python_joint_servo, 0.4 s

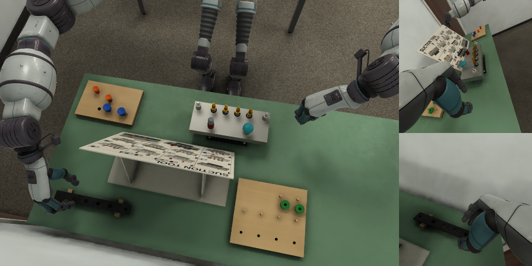R joints 121 47 -81 64 90 -53 21, 997 -360 876, 0 32 -95, 100 0 0, 46, tips 21 25 153, 34 91 155, 9 91 154. L joints -21 101 64 113 119 -62 -36, 629 352 942, 0 0 -100, -43 90 0, 17, tips 21 -32 153, 23 -84 155, 8 -55 93. Torso joints 278. Base. Camera 1052 104 1772, -35 -10 -93, -19 98 -3
right.servo_j([2.116, 0.827, -1.416, 1.119, 1.572, -0.923, 0.364])
right.gripper.move(0.046)
right.move_thumb(0.021, 0.025, 0.153)
right.move_index(0.034, 0.091, 0.155)
right.move_middle(0.009, 0.091, 0.154)
left.servo_j([-0.374, 1.757, 1.116, 1.979, 2.071, -1.084, -0.636])
left.gripper.move(0.017)
left.move_thumb(0.021, -0.032, 0.153)
left.move_index(0.023, -0.084, 0.155)
left.move_middle(0.008, -0.055, 0.093)
torso.move(0.278)
base.move(0.000, 0.000, 0.000)

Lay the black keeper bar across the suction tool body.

right.servo_j([2.110, 0.788, -1.447, 1.103, 1.557, -0.884, 0.395])
right.gripper.move(0.045)
left.servo_j([-0.374, 1.757, 1.116, 1.979, 2.072, -1.084, -0.637])
left.move_thumb(0.022, -0.032, 0.153)
left.move_index(0.022, -0.084, 0.155)
left.move_middle(0.008, -0.054, 0.092)
